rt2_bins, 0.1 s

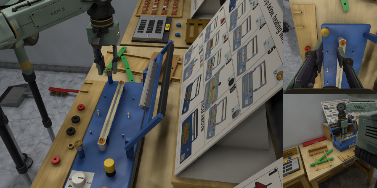R 563 -103 152, 0 -1 -100, 100 -1 0, 31. Base. Camera 793 -822 660, -13 76 -64, 99 14 -4

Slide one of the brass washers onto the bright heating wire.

0 126 136 128 129 128 128 190 128 128 128
